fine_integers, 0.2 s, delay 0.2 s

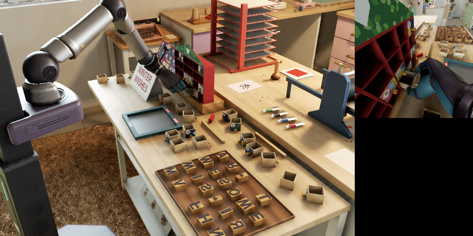R 696 -4 83, 61 -15 -78, -25 -97 0, 25, tips 15 19 124, 15 73 125, 6 45 62, -10 43 56, -22 42 51. Base. Camera -339 -1151 788, 57 66 -49, 75 -66 -3
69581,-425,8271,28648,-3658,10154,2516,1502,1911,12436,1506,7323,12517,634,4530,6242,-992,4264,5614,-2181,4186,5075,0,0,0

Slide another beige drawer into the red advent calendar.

71054,-846,8330,28644,-3663,10174,981,1564,3011,12244,1625,6228,12319,637,4452,6292,-1004,4287,5609,-2111,4107,5138,-5,-4,0
